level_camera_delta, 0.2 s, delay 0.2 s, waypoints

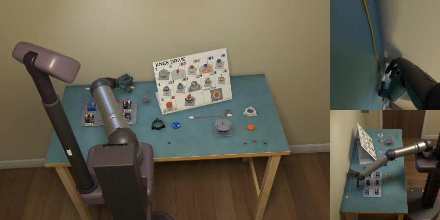R -292 1422 1563, 76 65 2, 4 -7 100, 13, tips 17 27 106, 17 67 108, 6 43 74, -10 40 67, -21 39 60. Base. Camera 1429, -5 72 69, 100 7 0

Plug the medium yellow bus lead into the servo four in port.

R500506500500500500501t500500500i500500500m500500500r500501500l500500500 B500500500
